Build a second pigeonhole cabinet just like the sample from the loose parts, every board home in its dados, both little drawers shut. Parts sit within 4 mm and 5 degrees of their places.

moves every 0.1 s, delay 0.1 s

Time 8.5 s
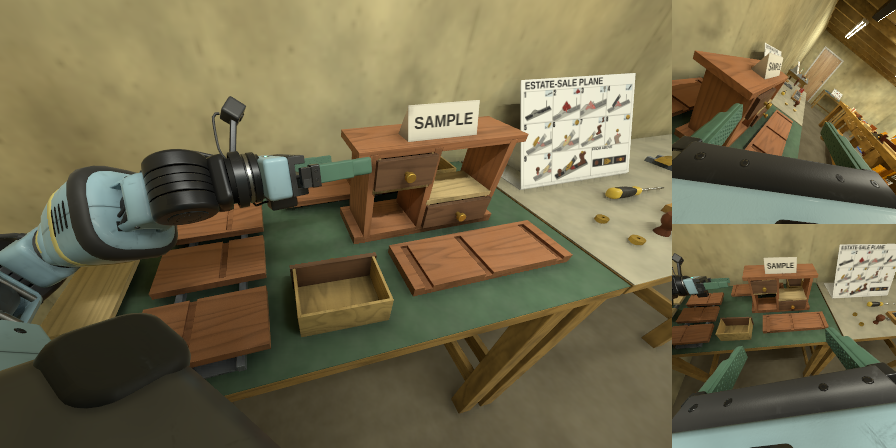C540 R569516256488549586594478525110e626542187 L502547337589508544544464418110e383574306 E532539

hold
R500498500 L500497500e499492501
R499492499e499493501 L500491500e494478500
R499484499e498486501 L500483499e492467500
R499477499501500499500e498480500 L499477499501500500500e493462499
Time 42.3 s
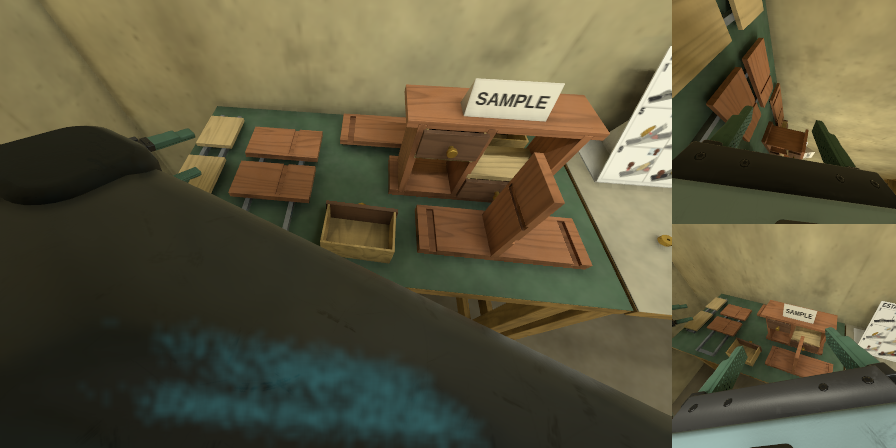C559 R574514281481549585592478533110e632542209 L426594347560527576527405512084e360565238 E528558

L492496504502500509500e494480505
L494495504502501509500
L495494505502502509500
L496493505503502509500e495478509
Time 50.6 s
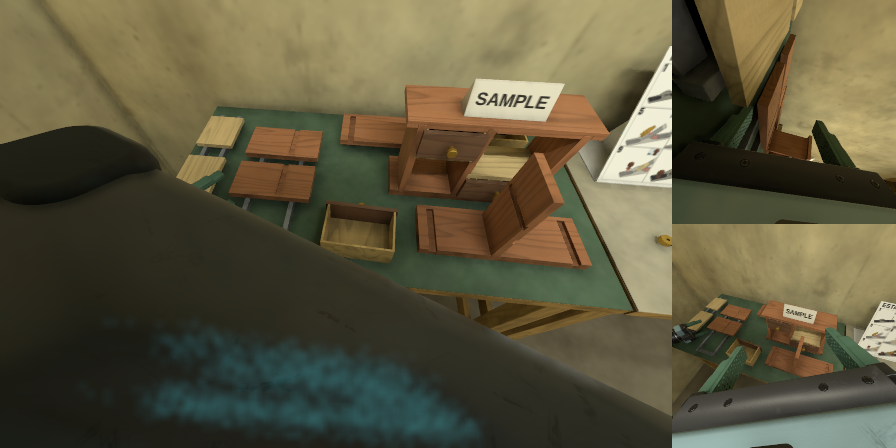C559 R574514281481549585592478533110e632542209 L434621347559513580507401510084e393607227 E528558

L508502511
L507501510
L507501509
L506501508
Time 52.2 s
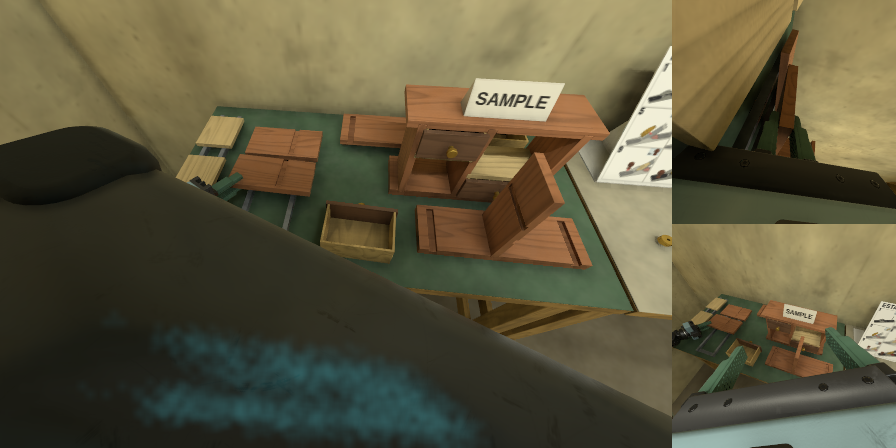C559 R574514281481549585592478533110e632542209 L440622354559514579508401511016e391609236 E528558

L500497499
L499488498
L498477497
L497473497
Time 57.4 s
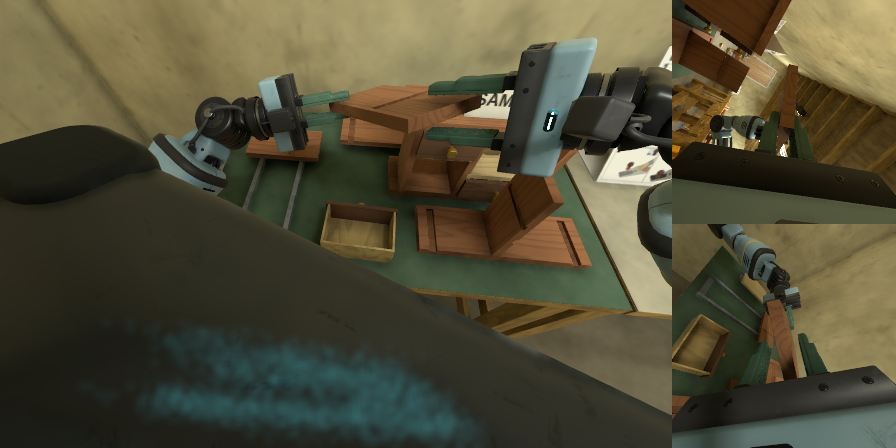C559 R525550318422535552484409537032e607579243 L503566343598483499484409538015e400605293 E528558

hold
R500500500
R500500500
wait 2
L500499500500500500528
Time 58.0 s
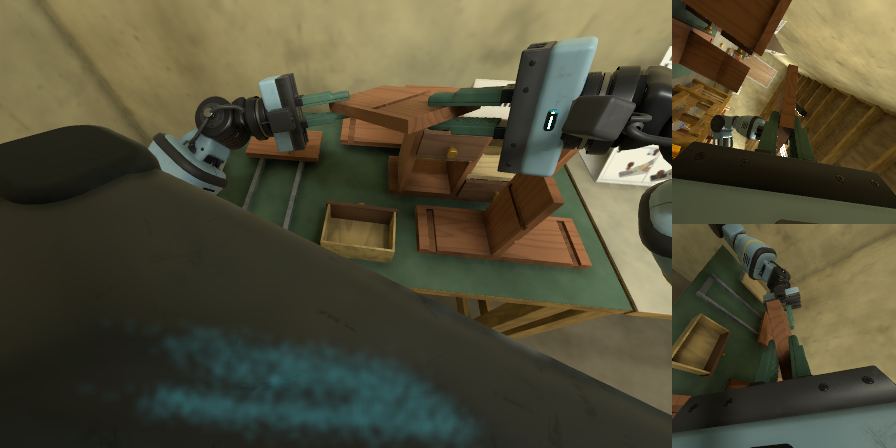C559 R525550318422535552484409537016e607579244 L503566343599483499484409538015e400605293 E528558

hold
hold
hold
hold
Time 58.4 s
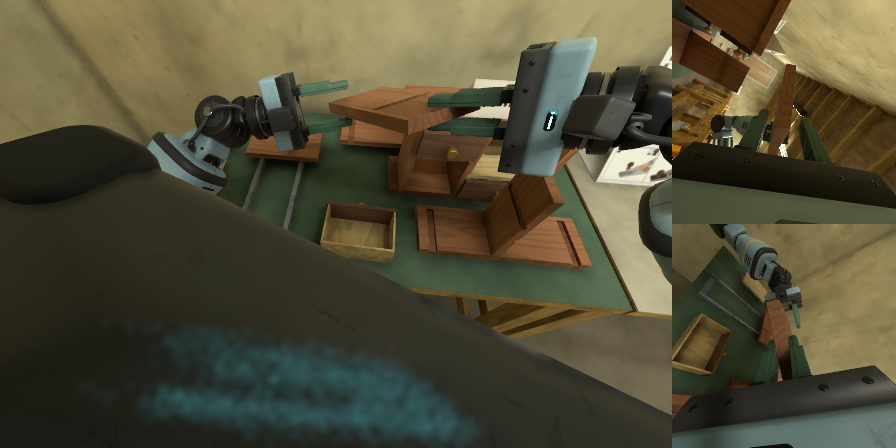C559 R525550318422535552484409538016e607579244 L503565343599483499484409538043e399605293 E528558

hold
L493502500
L481504500
L473505500
L472505500
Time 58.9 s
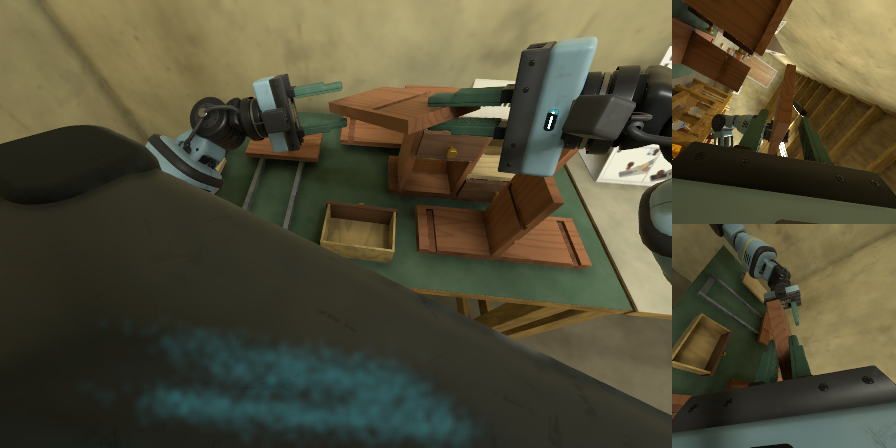C559 R525550318422535552484409538016e607578244 L499566343599483499484409538043e397605291 E528558

L479504500
L491502500
hold
hold
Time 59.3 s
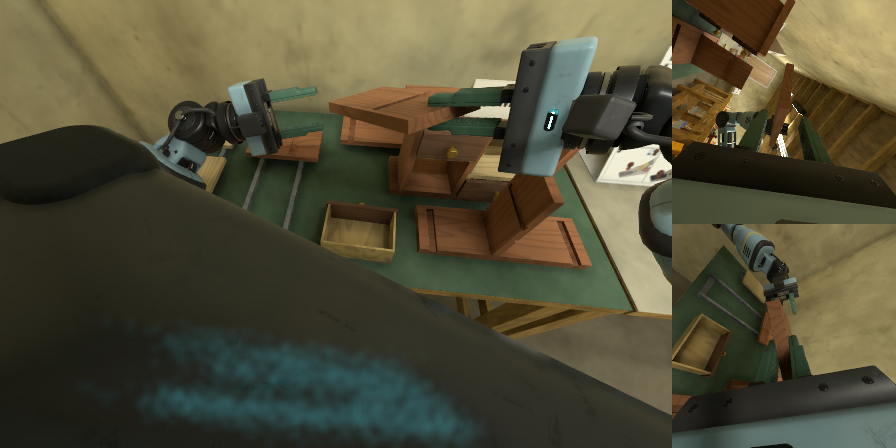C559 R525550318422535552484409538016e608579244 L491568343599483499484409538043e394605286 E528558

L500500500
R501499499499501501500 L496499502499498503500
R504497496496503503500 L491498504499496508500
R507496493492506505500 L484497507499493515500
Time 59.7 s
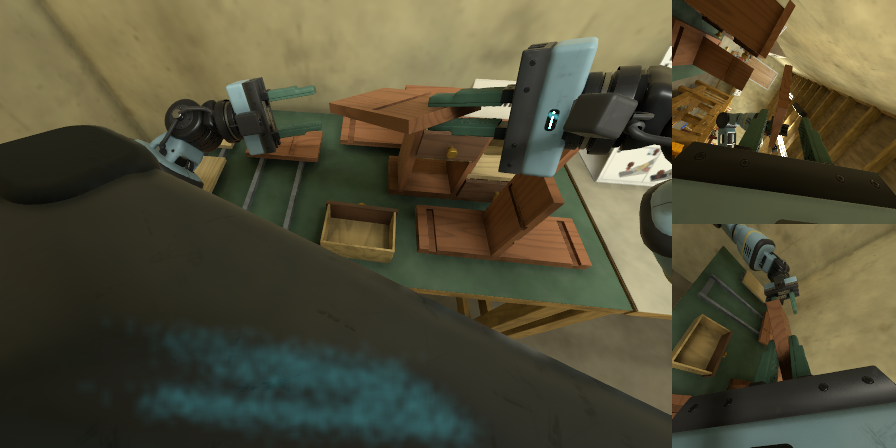C559 R525550317422535552485409539016e608578243 L489568344599486501487409539043e392604286 E528558

R508496491488508506500 L478497510499491520500e457452507
R508497492486509507500 L474496511498490523500e456440507
R508499493486510508500 L473496511498489525500e461434506
R507500494486510508500 L474496511498489525500
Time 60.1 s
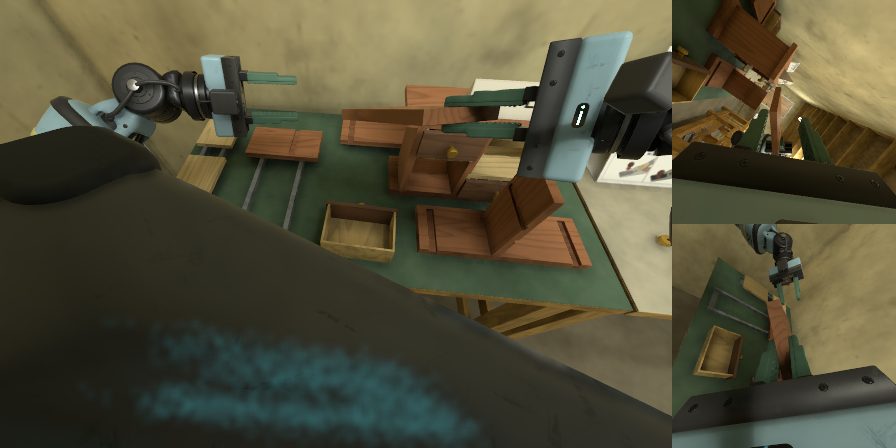C559 R529548314425538554499418557016e610577241 L480566348598517515509409540043e376584289 E528558

R507502495486510507500 L475496511498489525500
R507503497487511507500 L474496510498489524500
R507505499487512507500 L473496510498488525500
R507505501487512507500 L473497509497488525500
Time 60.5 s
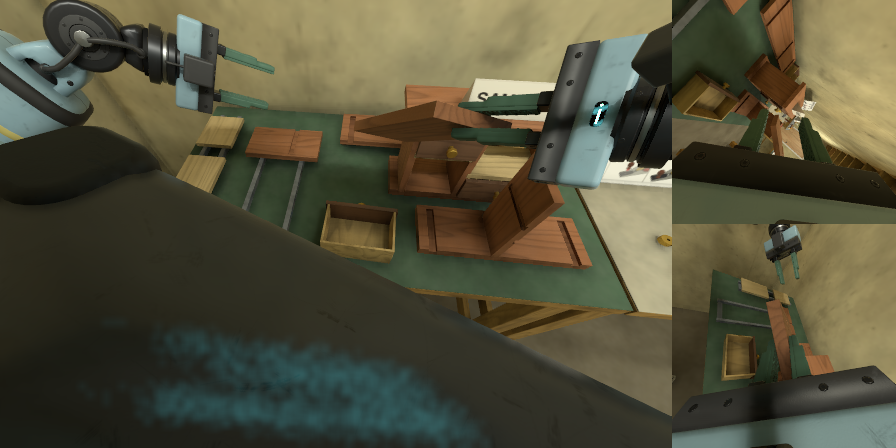C559 R532549312430543557518433572016e612576240 L468565353581551529535419546043e366562291 E528558

R507505501487511506500 L474497509497488524500
R508506502487512506500 L474497508498488525500
R509507503488513505500 L476496507498489525500
R510507503488513505500 L479496505499490522500
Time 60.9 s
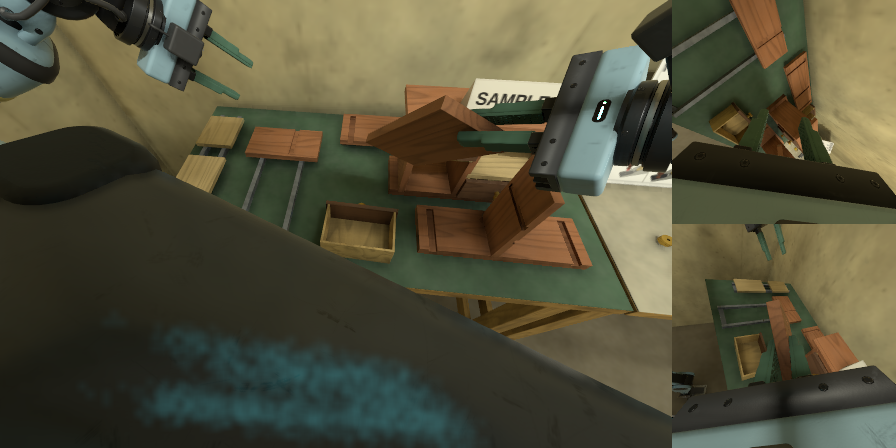C559 R535552313437549560536450579016e613575239 L457563356551577539553436556043e367548295 E528558

R510508503488513506500 L484497504499492516500
R510509503488513506500 L490498502499495510500
R511509503488513505500
R512509504488513505500
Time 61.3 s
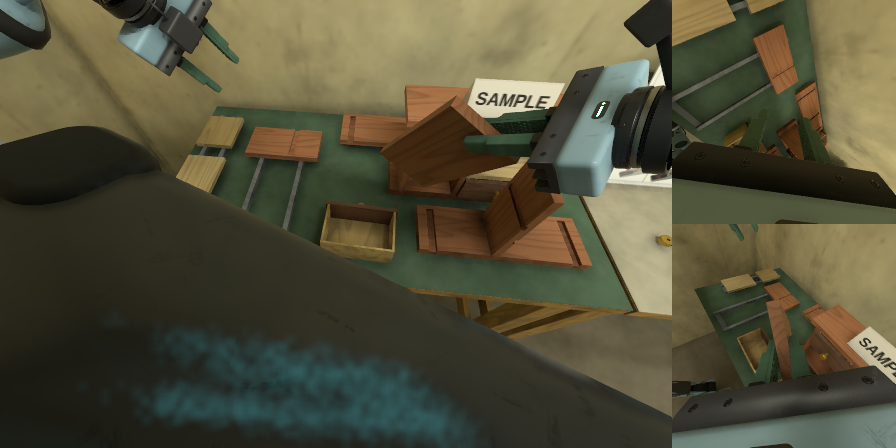C559 R539556314444556562555469578016e613574239 L451562358530586542559449563043e369537300 E528558

R512510504488513505500
R512511504488514505500
R513511504489514505500
R513512503489514506500
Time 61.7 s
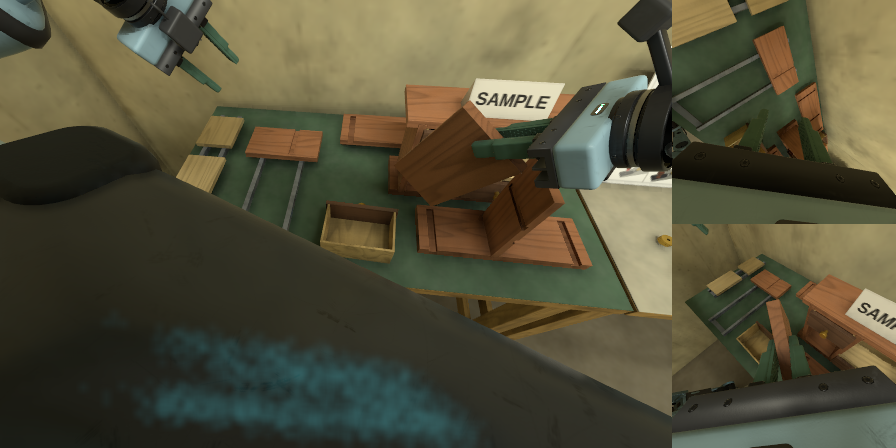C559 R545561316453564561572488569016e613574239 L451562358530586542559449563043e369536300 E528558

R513512503489514506500
R514513504489514505500
R514513505489514505500
R514514504489515505500
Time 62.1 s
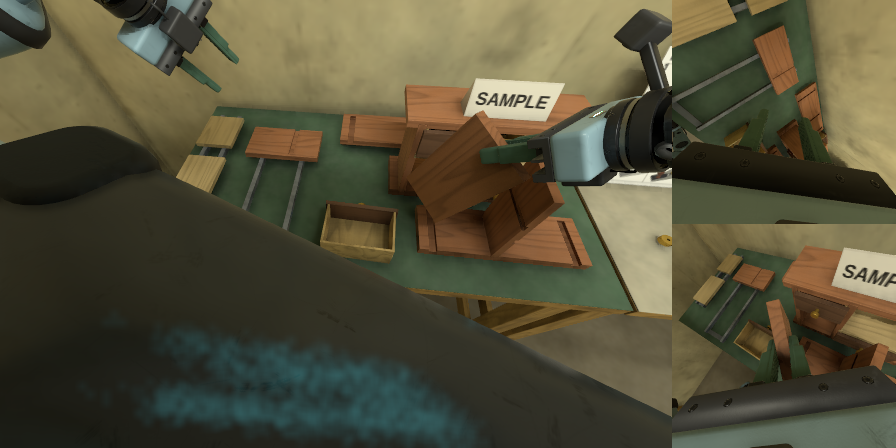C559 R551566318460570559585505553016e613574239 L451562358530586541559449563043e369536300 E528558

R514515504489515505500
R514515504489514505500
R514514505490514506500
R514515505490515506500
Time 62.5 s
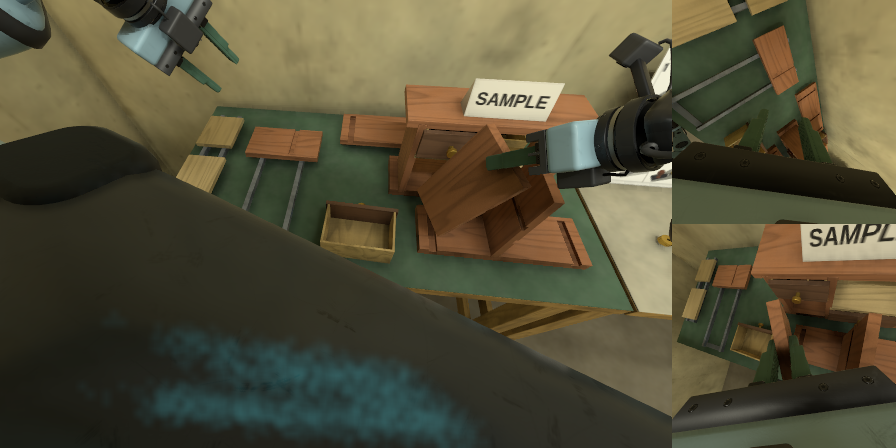C559 R557573320466577554593519531016e613575239 L451562358530586541559449563043e369536300 E528558

R514515504490515505500
R514515504490515505500
R514516505490515505500
R512514505491513505500
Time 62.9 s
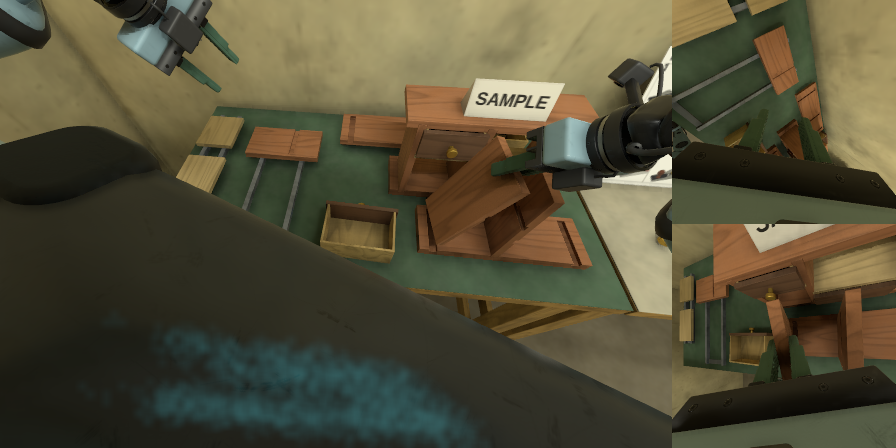C559 R563580322471583548595530505016e612576239 L451562358530586541559449563043e369536300 E528558

R510510503493510504500
R506506501496506502500
hold
R500500500
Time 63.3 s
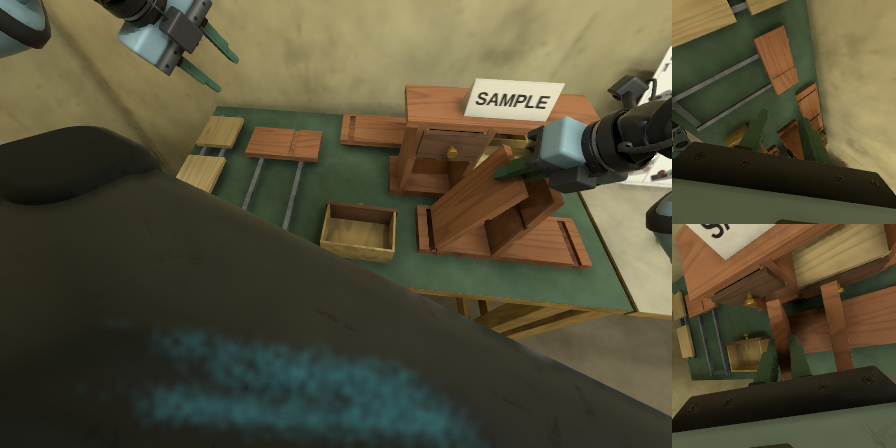C559 R567584323474586544594534490016e611577240 L451562358530586541559449563043e369536300 E528558

R500499500500500501500
hold
hold
R500500500
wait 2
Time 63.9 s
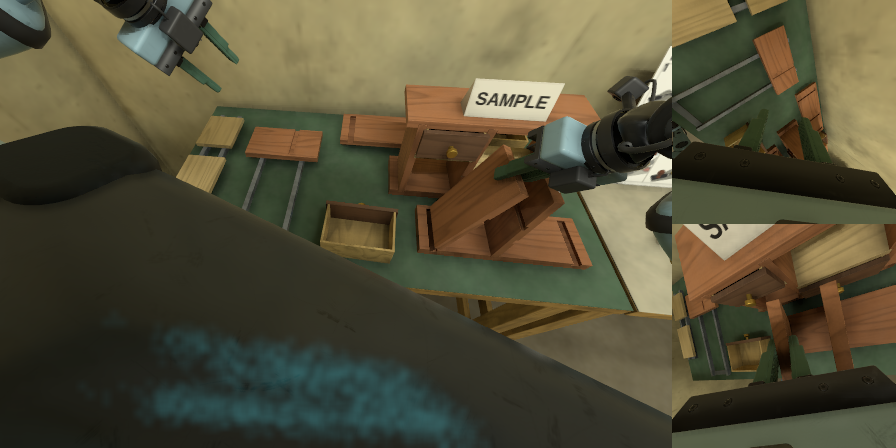C559 R567584323473586544593534490016e611577240 L451562358530586541559449563043e369536300 E528558

hold
R498503501
R497507501501500500500
R497509501
R498507500
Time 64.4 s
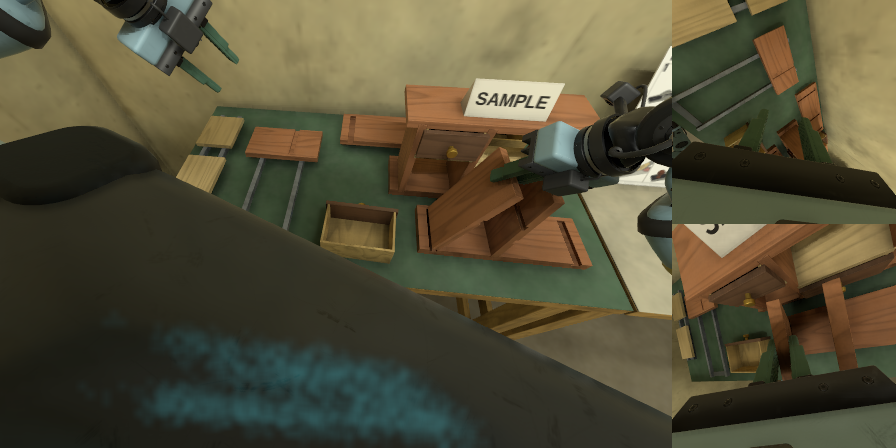C559 R566586324473585545593534491016e611578239 L451562358530586541559449563043e369536300 E528558

R499504500
hold
R501501500
R503500500
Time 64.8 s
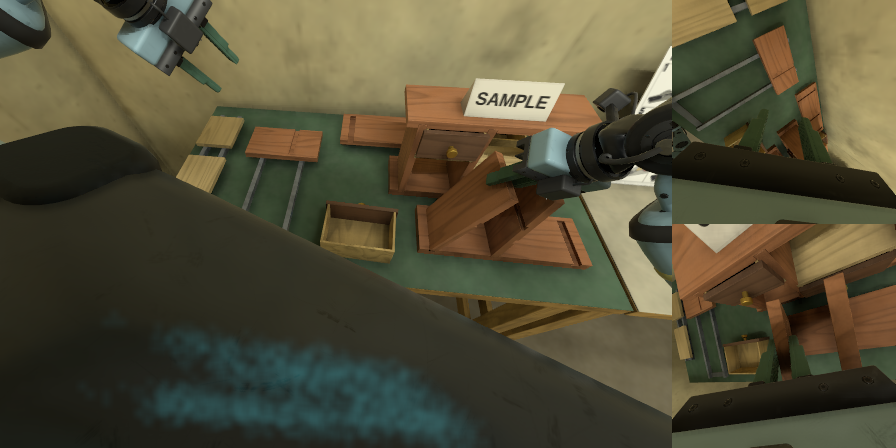C559 R565588324473585545593534491016e611579239 L451562358530586541559449563043e369536300 E528558

R504500499
R502500499500500499500
R494498500500500494500
R486496501499500488500
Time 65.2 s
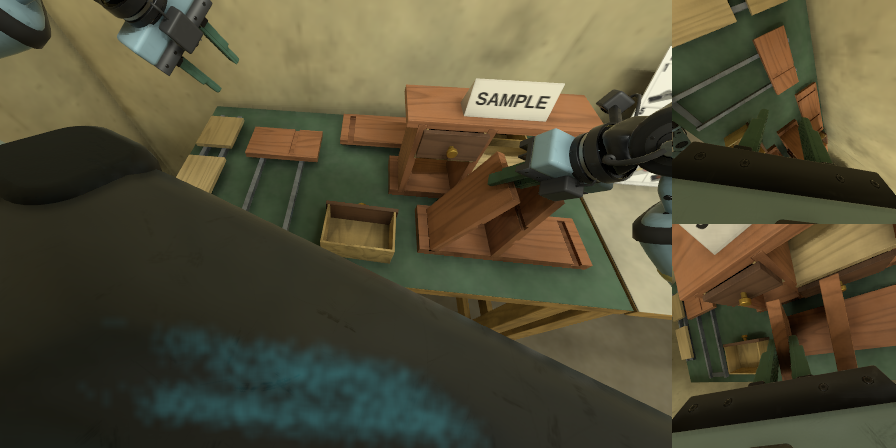C559 R566588324473585545593534490016e611579238 L451562358530586541559449563043e369536300 E528558

R481495502499500485500
R480496502499500485500
R481498501499500486500
R482499501499500488500 L500500500
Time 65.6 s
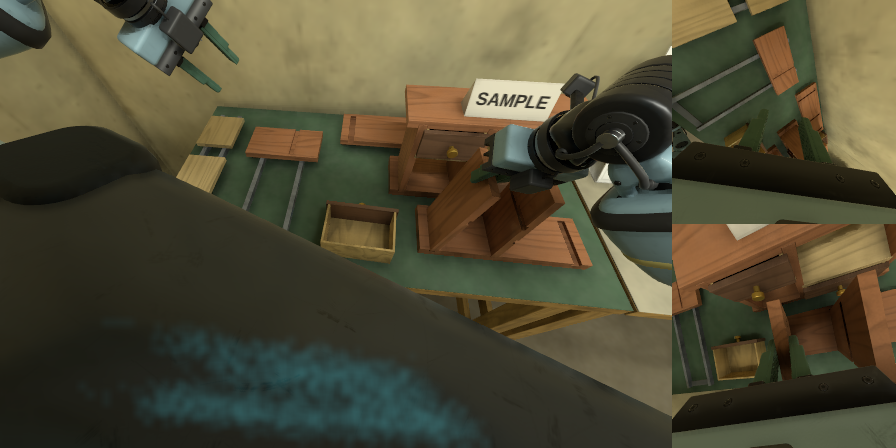C559 R558587324492589544598514490016e607575247 L451562358530586541559449563043e369536300 E528558

R486500502499500491500e491486515
R490501503499500493500e495485511
R494501503e497491507
R497502502500500498500
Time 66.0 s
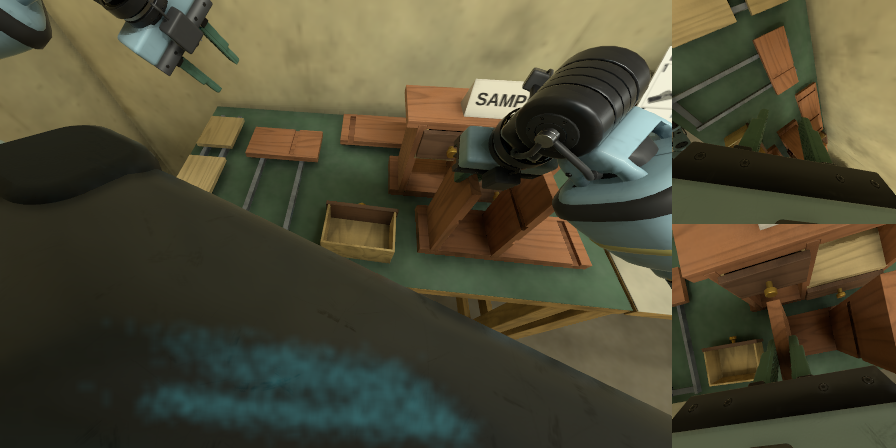C559 R552587325503590543599502490016e603569254 L451562358530586542559449563043e369536300 E528558

R498502500
R499502500
R500503500
hold
hold
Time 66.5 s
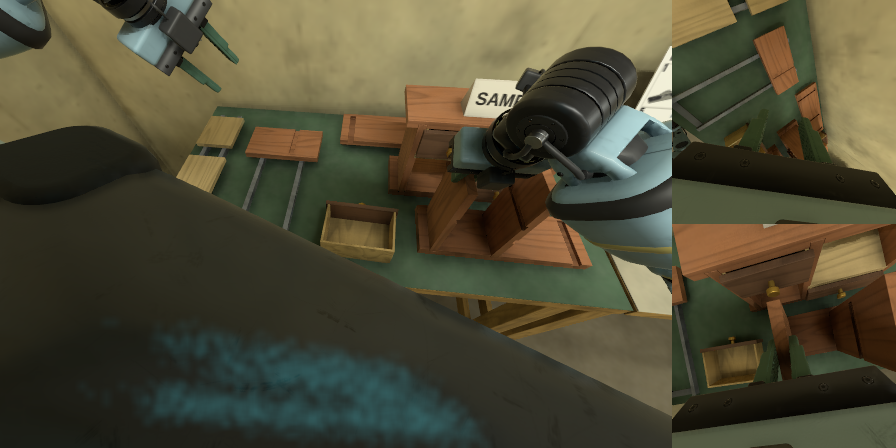C559 R551587326504590543599500490016e602568255 L451562358530586541559449563043e369536300 E528558

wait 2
R500501500503500501500
R499500499505499502500
R499500501
R499501502
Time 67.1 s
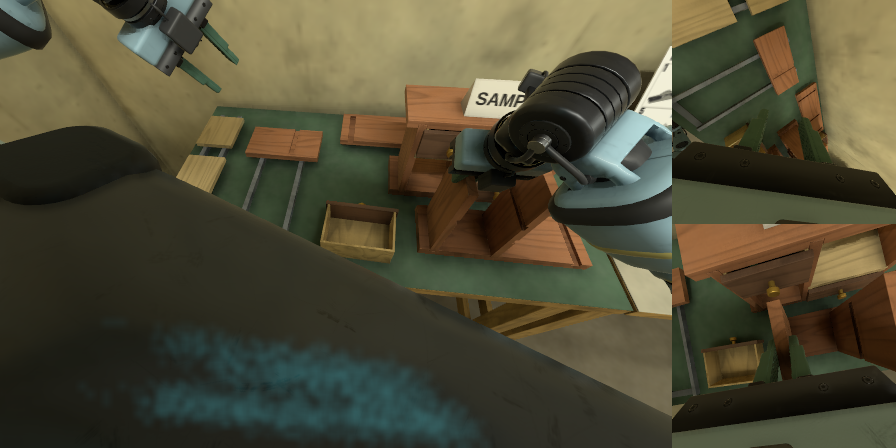C559 R551587325503589545599501490016e603569254 L451562358530586541559449563043e369536300 E528558

R499502502
R499503501
hold
hold
hold
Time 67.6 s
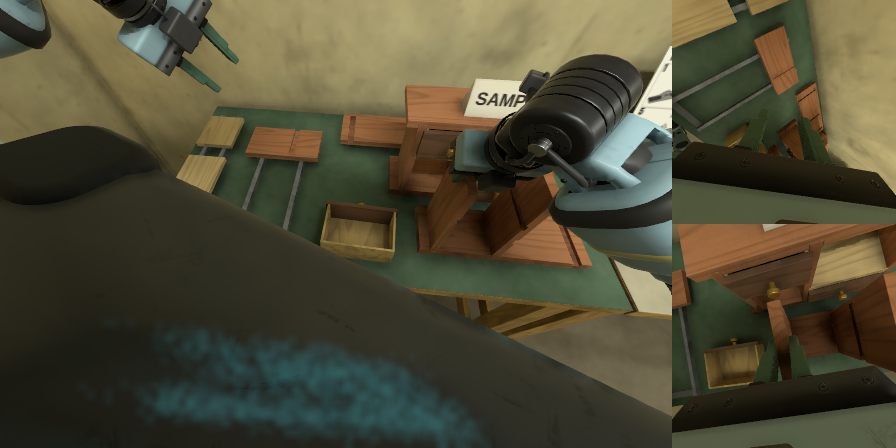C559 R551587326503589546599502490016e603569254 L451562358530586541559449563043e369536300 E528558

hold
hold
R500500500500500500500
hold
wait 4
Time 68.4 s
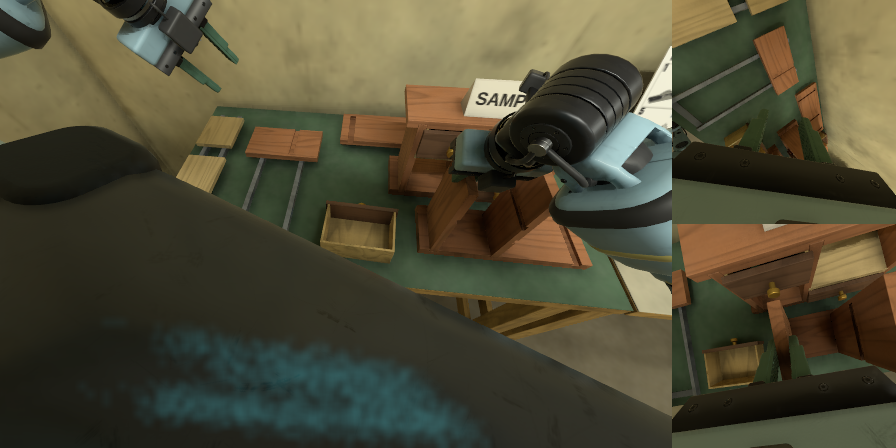C559 R551587325503589546599502490016e603569253 L451562358530586541559449563043e369536300 E528558

hold
hold
R500500500500500500520
hold
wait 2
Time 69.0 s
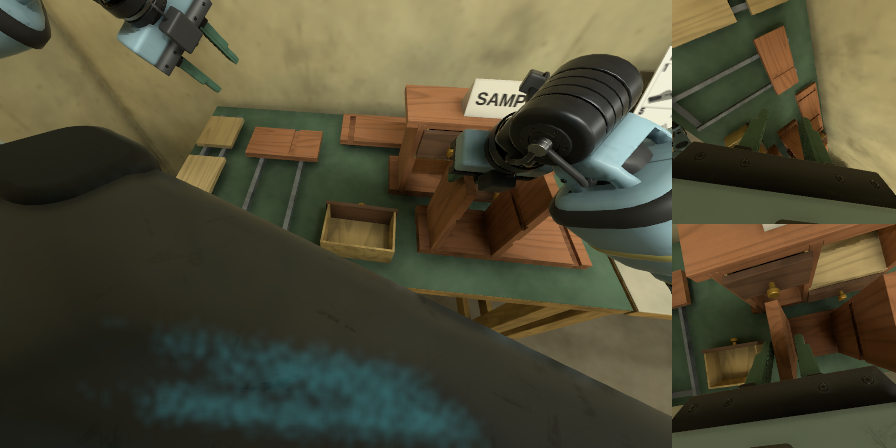C559 R551587325503589546599502490036e603569253 L451562358530586542559449563043e369536300 E528558

R500498499
R499489494501499501500
R499481489e508487498
R499477486501500500500e511477499
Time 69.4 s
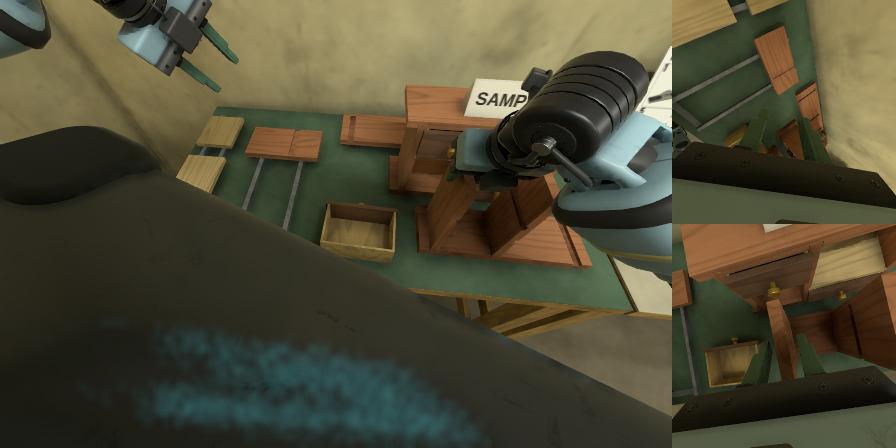C559 R551585324502588547600502491036e604569253 L451562358530586541559449563043e369536300 E528558

R500479488e511475499
R500488493e506485499
R500496498
hold
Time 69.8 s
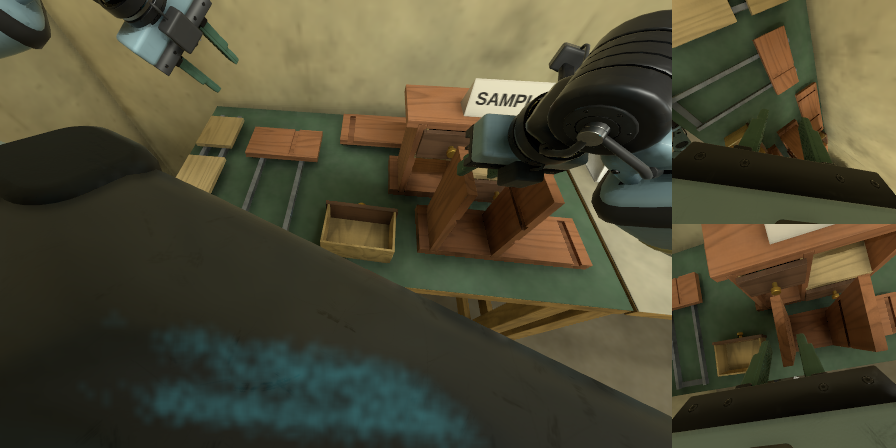C559 R551577320502588548600502491036e608560253 L451562358530586542559449563043e369536300 E528558

hold
L504504510503503497504
L509509520506507492509
L512513528509510486500
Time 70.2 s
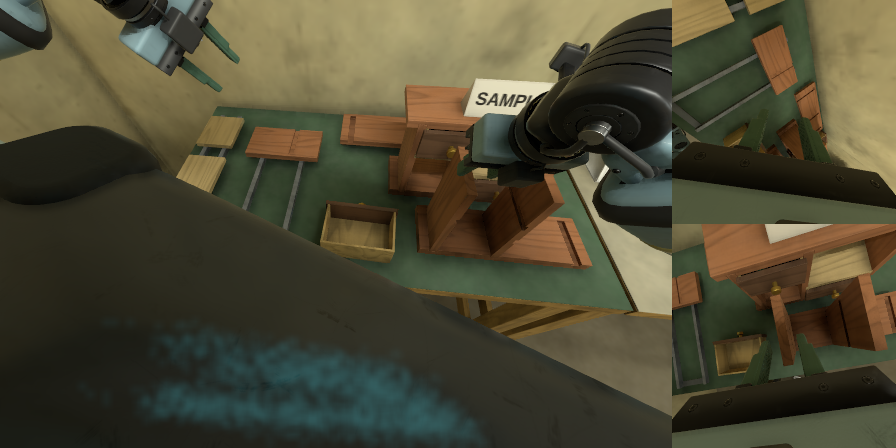C559 R551577320502588547600502491036e607560253 L452562360532585542559447561043e369537300 E528558

L512515533511512482504
L510517532512511479500
L508518529512509478504
L507520525513506477500
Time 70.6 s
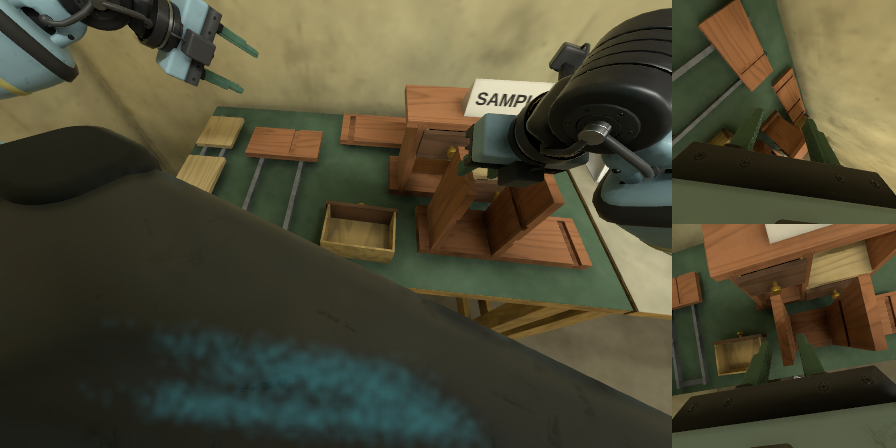C559 R551577320502588547600502491036e607560253 L457569372558567546552426543056e367545297 E528558

L505522521515502478504
L504523516515498482500
L503523512513496485500e501514498
L503523509512494488505
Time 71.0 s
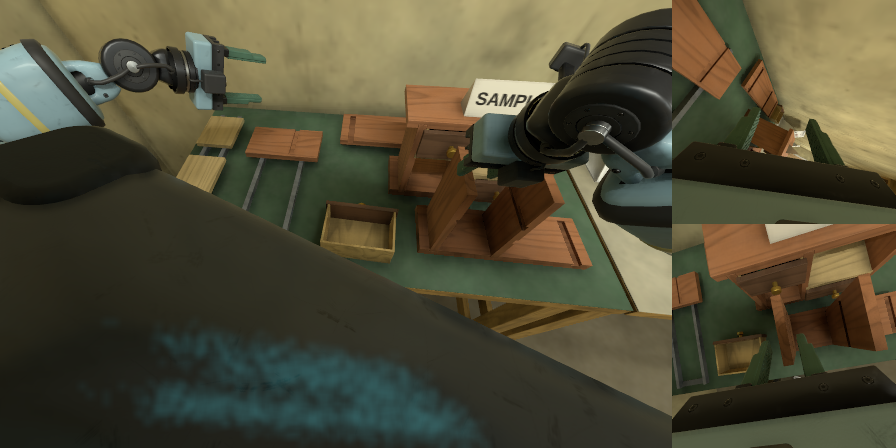C559 R551577320502588547600502491036e607560253 L459578381576537553528407524064e366554294 E528558

L506526507512489490500
L509528503512486490500e509530501
L510527499509485492500e510529502
L512525495505484495500e511524505
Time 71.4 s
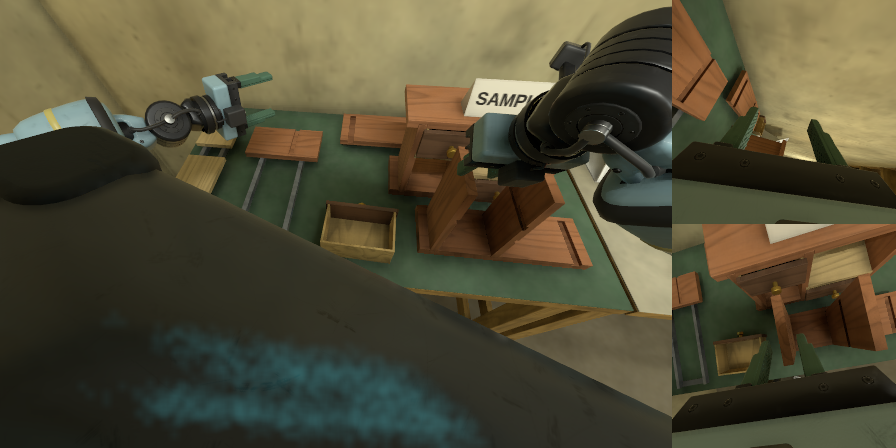C559 R551577320502588547600502491036e607560253 L462589384572513568509401508069e369564294 E528558

L512522493502483497500e513524505
L513524492500482498505
L519529489497478500500
L524533487495475501500
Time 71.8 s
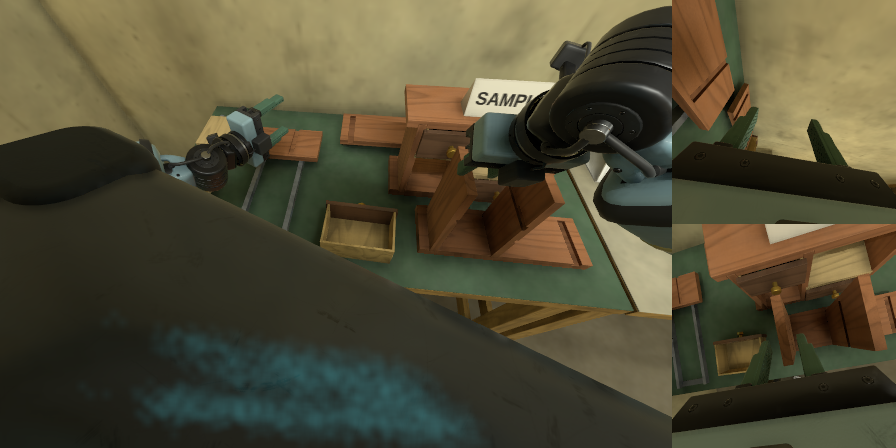C559 R551577320502588547600502491036e607560253 L467599381553505585502400505072e375576296 E528558

L527532487494475502497
L525529487494477503500
L519522490496482503500
L512514494498489502500
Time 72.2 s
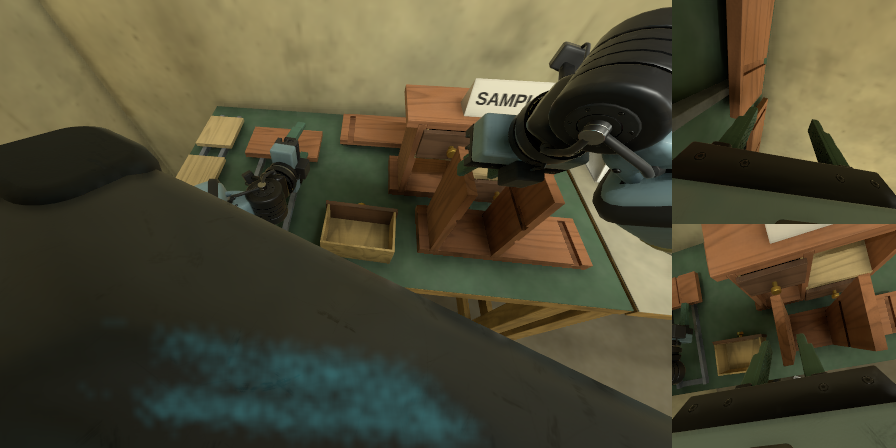C559 R551577320502588547600502491036e607560253 L478612376520514597501401513071e395601295 E528558

L505506497
hold
hold
hold
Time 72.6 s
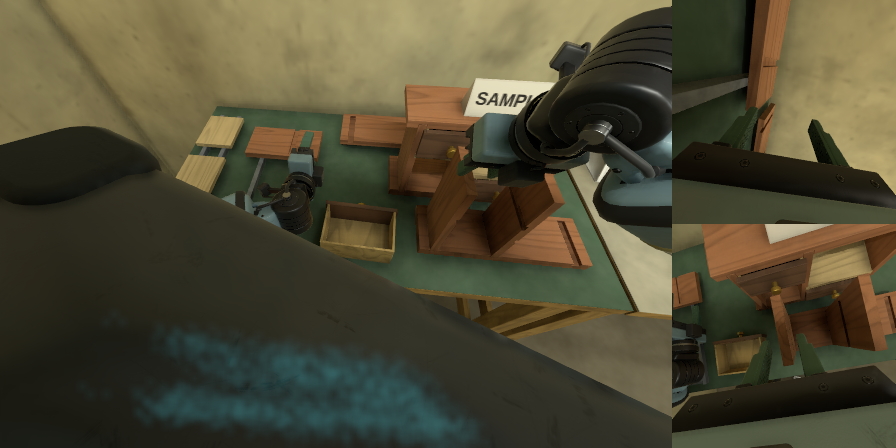C559 R551577320502588547600502491036e607560253 L481616374510515598502401515071e403607294 E528558

hold
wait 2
L499504491
L498508482
L497511476499501500500
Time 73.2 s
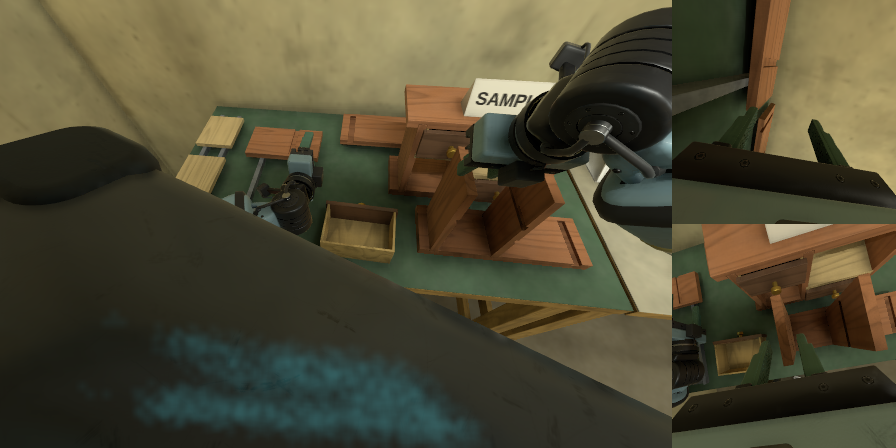C559 R551577320502588547600502491036e607560253 L481617373510515598502401515071e403607293 E528558

L497511478
L499509492
L501507507
L502504516e503497509
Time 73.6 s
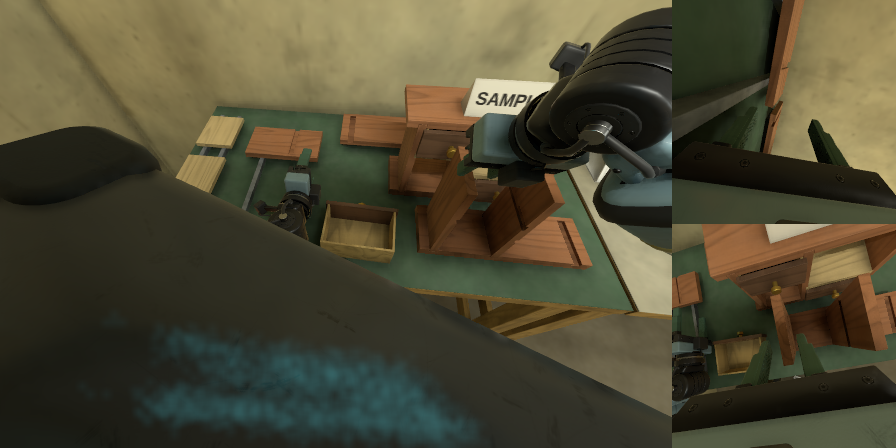C559 R551577320502588547600502491036e607560253 L480621365511516598502401516071e401608289 E528558

L502503517
L502503517500501500500
L502503517
L502502517
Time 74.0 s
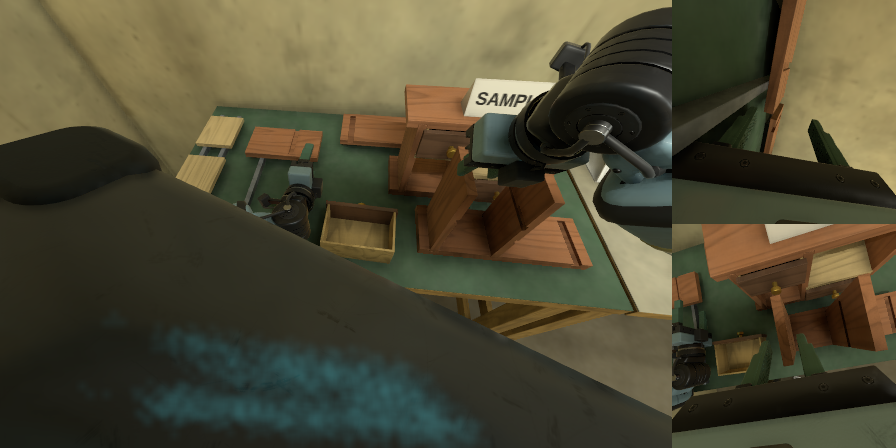C559 R551577320502588547600502491036e607560253 L481623372511516598502401516071e403607292 E528558

L502503517
L503503517
L502502517
L502502514
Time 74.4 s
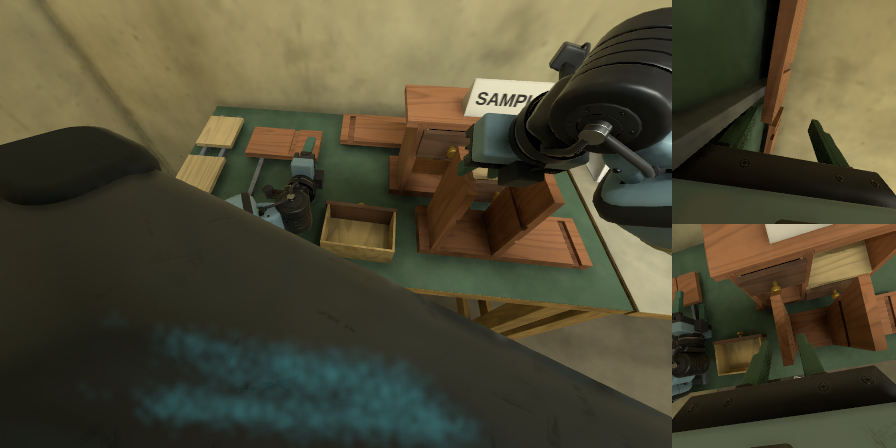C559 R551577320502588547600502491036e607560253 L482624380512516598502401516071e406607295 E528558

L501501512
L501501511
L501501511
hold
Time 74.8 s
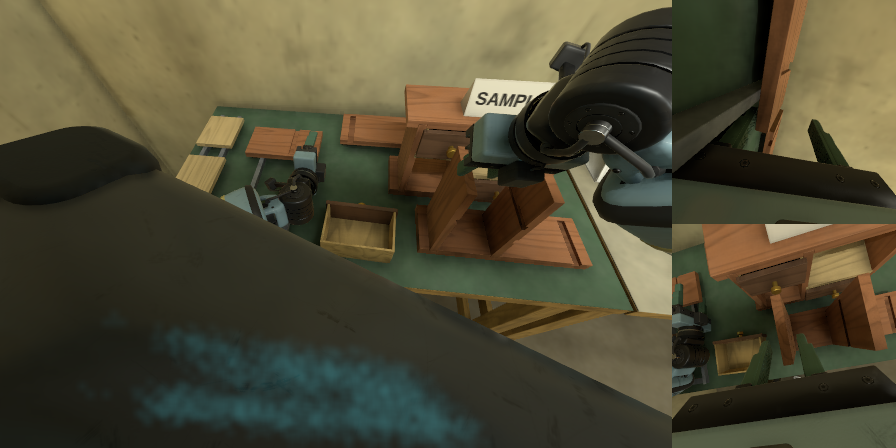C559 R551577320502588547600502491036e607560253 L482624385512516598502401516071e408607297 E528558

hold
hold
L500501501500500500460
L500501501500500500460
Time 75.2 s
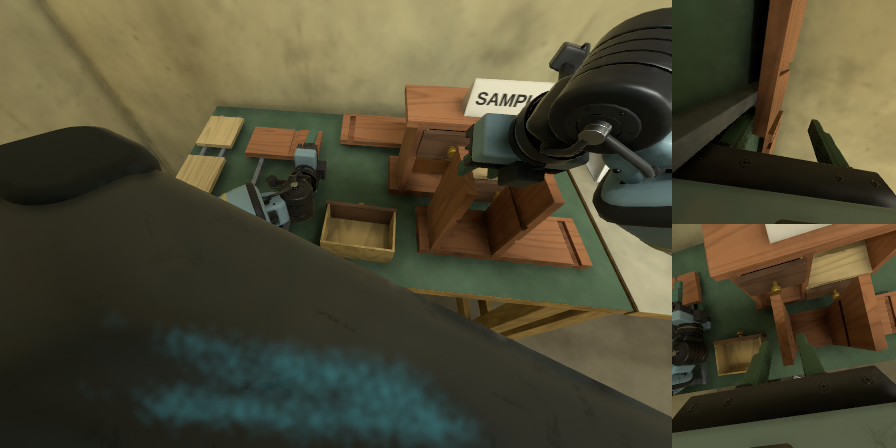C559 R551577320502588547600502491036e607560253 L482624387512516598502401516071e408607298 E528558

L500500501500500500460
L500499500500500500460
L500499499500500500463
hold
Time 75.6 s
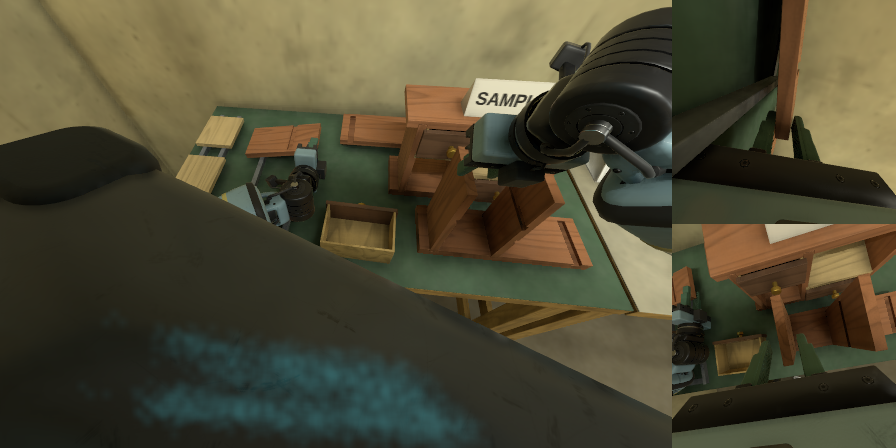C559 R551577320502588547600502491036e607560253 L482625387512516598502401516017e409607298 E528558

L500499500
hold
L500497500
L500488498
L499478496
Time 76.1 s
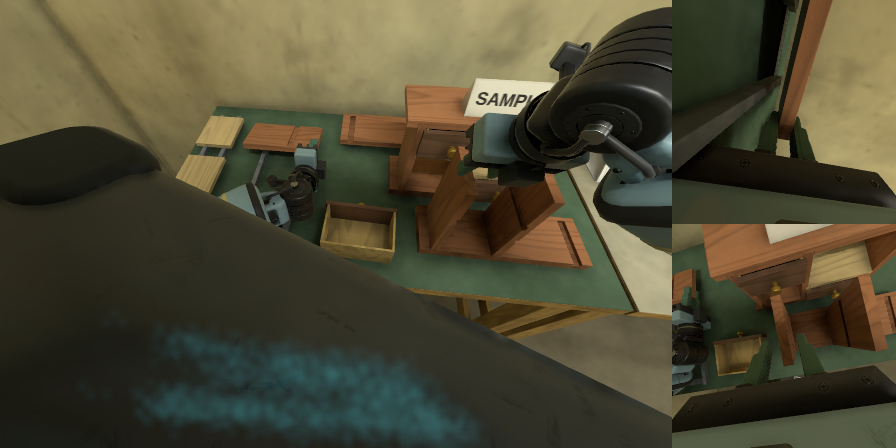C559 R551577320502588547600502491036e607560253 L482624387512517598502401517016e408607298 E528558

L499473495
L500476496
L500485498
L500494499
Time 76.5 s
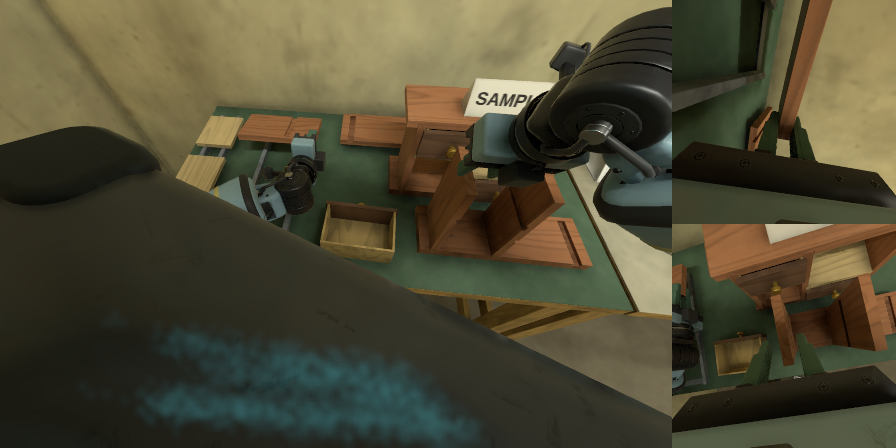C559 R551577320502588547600502491036e607560253 L482614385512517598502401517016e406605299 E528558

hold
hold
L500500500501500501500
hold
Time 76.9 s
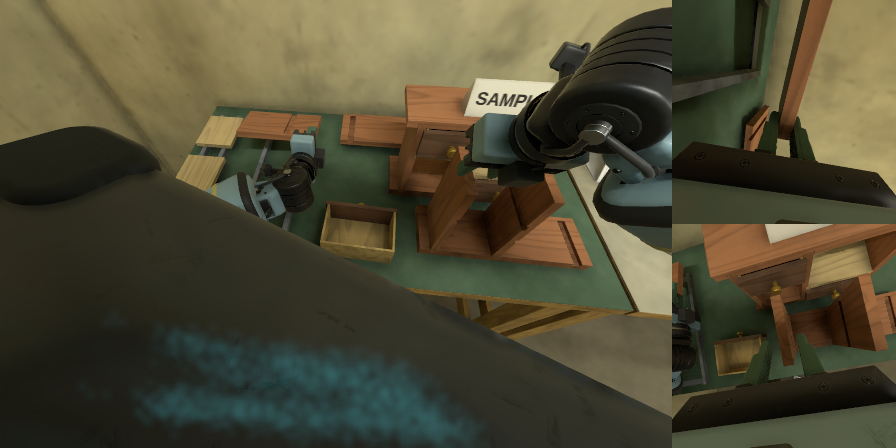C559 R551577320502588547600502491036e607560253 L482613385512517598502401516016e406604299 E528558

hold
hold
R506490503499496504504 L502497498502504502500e493494503
R513479507498492509503 L504494496504508504500
R520467511498488513500 L506491494506512506500
